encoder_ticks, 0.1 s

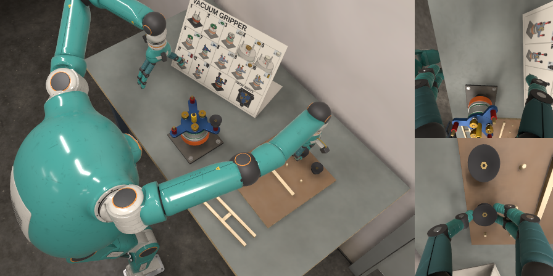R joints 111 40 -88 31 -76 87 9, 688 -248 45, 0 0 -100, -99 -10 0, 31, tips 0 -25 145, 12 24 146, -12 24 146. L joints 126 85 -81 125 -65 90 72, 384 218 164, -1 0 -100, 100 9 -1, 126, tips 0 84 140, 12 -83 141, -12 -83 141. Torso joints 418. Base. Camera 63 -672 1284, 25 44 -86, 87 -50 0
3316,2504,1046,2403,1183,3041,2145,31,0,-25,145,12,24,146,-12,24,146,3481,3016,1123,3474,1306,3075,2870,126,0,84,140,12,-83,141,-12,-83,141,418,0,0,2048

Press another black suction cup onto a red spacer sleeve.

3325,2505,1047,2400,1184,3051,2144,16,0,-18,143,12,20,145,-12,18,145,3480,3017,1123,3474,1306,3075,2870,126,0,84,141,12,-82,142,-12,-83,142,418,0,0,2048
